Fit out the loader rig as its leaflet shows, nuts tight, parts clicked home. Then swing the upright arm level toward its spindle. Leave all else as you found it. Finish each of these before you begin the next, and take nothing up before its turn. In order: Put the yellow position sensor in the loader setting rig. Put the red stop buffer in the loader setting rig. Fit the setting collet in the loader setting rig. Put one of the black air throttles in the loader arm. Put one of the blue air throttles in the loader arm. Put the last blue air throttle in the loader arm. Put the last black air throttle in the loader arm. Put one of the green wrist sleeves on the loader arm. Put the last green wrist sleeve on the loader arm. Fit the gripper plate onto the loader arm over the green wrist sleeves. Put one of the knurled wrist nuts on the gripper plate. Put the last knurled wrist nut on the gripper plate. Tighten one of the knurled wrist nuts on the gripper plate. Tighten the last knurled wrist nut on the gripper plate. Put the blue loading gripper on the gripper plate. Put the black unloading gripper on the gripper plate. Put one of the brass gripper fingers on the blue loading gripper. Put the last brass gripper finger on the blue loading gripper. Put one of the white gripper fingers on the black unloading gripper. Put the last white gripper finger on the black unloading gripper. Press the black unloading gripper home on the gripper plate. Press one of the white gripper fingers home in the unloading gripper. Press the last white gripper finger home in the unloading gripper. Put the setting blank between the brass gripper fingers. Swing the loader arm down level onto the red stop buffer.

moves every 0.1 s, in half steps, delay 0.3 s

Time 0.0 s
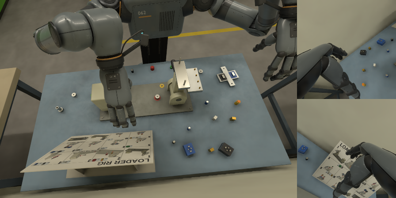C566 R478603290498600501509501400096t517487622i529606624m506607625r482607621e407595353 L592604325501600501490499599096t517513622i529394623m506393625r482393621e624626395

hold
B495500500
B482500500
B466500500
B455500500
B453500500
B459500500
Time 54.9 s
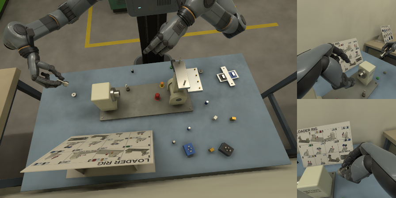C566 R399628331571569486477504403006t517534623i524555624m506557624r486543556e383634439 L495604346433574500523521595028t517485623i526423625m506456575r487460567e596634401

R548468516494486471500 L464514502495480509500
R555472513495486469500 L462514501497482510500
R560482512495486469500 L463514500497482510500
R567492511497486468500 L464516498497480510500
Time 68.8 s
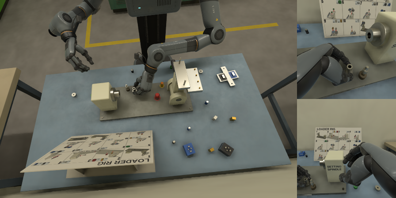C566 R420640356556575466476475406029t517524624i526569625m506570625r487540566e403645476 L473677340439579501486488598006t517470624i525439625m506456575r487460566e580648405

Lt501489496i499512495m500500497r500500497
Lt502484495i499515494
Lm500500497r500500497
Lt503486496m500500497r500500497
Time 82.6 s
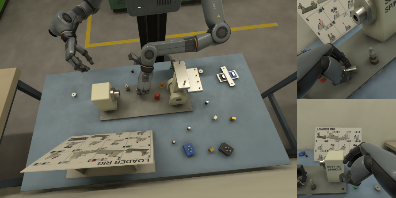C566 R420640356556575466476475406029t517524624i526569625m506570625r487540566e404645476 L481679339487599501508501600003t516468623i524442625m506456565r487459558e577635391

L499494502
L500490500
L500488500
L500490500
L500492500
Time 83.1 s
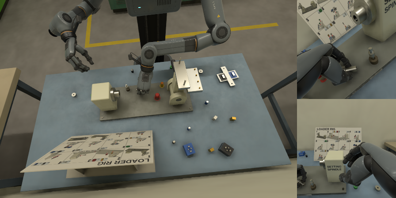C566 R420640356556575466476475406029t517524624i526569625m506570625r487540566e404645476 L481679339486599501508500600004t517469623i524442625m506455564r487459558e577635391

Lt501493498r500499499
Lt501491498i499509497m500500499
Lt502490497i499510496
Lt502488497i499512496
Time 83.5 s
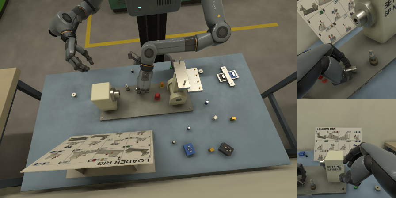C566 R420640356556575466476475406029t517524624i526569625m506570625r487540566e404645476 L481677339486599501508501600004t517469623i524442625m506455564r487459558e577634390

Lt503487496i499513495
Lt503485496i499514494
hold
hold
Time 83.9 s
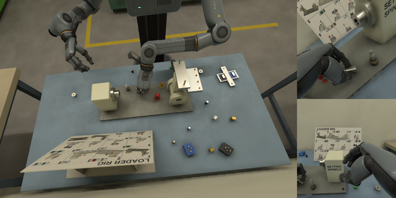C566 R420640356556575466476475406029t517524624i526569625m506570625r487540566e404645476 L481677339486599501508501600003t516468623i524443625m506455564r486458557e577634390

L501492498
L499482497
L496470495499498502500e497488489
L492462493496496502500
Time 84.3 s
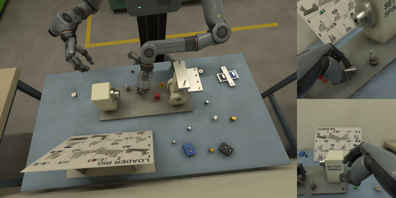C566 R420640356556575466476475406029t517524624i526569625m506570625r487540566e404645476 L481677339486599501508501600002t516468623i524443625m506455564r486458557e577634390

L490462490490490506500
L485468489485484510500
L484474488481482512500
L484478488478480515500
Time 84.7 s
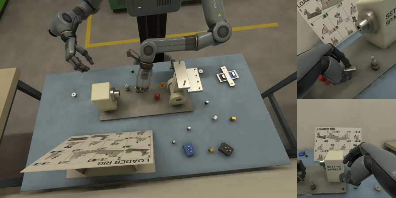C566 R420640356556575466476475406029t517524624i526569625m506570625r487540566e404645476 L480670338485599498506503600002t516468623i524443625m506455564r486458557e576632388

L484480488477478517500
L483482486478478515500
L483480486478478515500e472508500
L482480487478478515500t505486495
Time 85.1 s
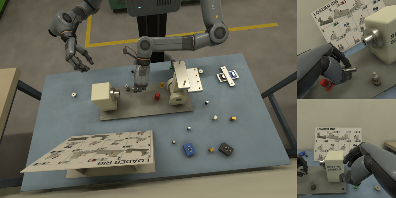C566 R420640356556575466476475406029t517524624i526569625m506570625r487540566e404645476 L476664335477595481490517598002t516468623i524443625m506455564r486458557e572636390

L482482487480480511500
L480486486482484511500
L477488487489488507500
L477490487495494504500
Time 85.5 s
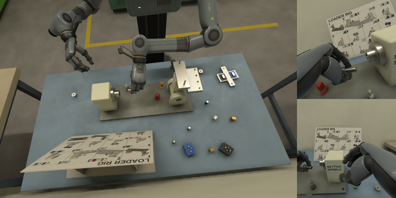C566 R420640356556575466476475406029t517524624i526569625m506570625r487540566e404645476 L472660331472588461472531591002t516468623i524443624m506455564r486458557e566638390

L483492490
L490496494
L495498497
hold
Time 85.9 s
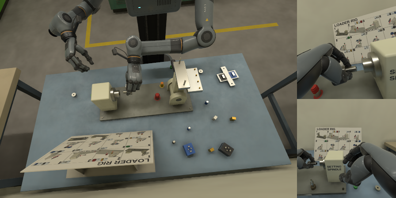C566 R420640356556575466476475406029t517524624i526569625m506570625r487540566e404645476 L467658328471583453464536586002t516468623i524443624m506455564r486458557e560638389

hold
hold
L500500500
L497500501
L493500500
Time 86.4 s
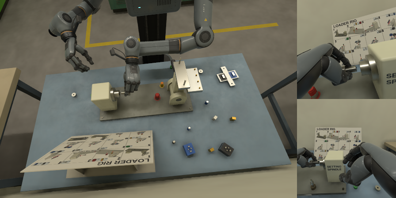C566 R420640356556575466476475406029t517524624i526569625m506570625r487540566e404645476 L466657327471583453464536586002t516468623i524443624m506455564r486458557e559638389

L490502501
L490502501
L493500500
L496498500
L496498500
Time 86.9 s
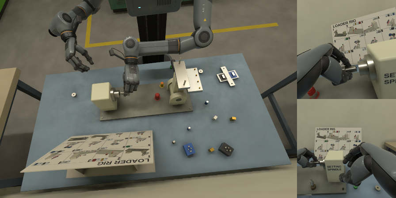C566 R420640356556575466476475406029t517524624i526569625m506570625r487540566e404645476 L465658327471583453464536586002t516468623i524443624m506455564r486458557e558638389

L494500499e496494495
L494500499
L493498500
L501500503
